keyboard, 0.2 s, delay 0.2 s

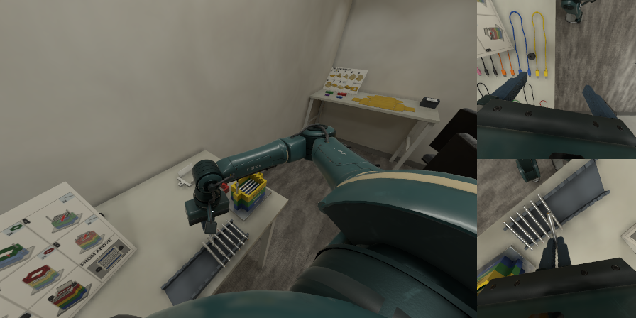R -94 462 262, -10 99 -4, -89 -11 -45, 7. L -431 354 -274, 0 100 0, 58 0 -81, 110. Base. Head -36 37. Camera 581, 0 61 80, 100 0 0

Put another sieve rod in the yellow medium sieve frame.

R> d9 r19 w42 e11 j3 x6
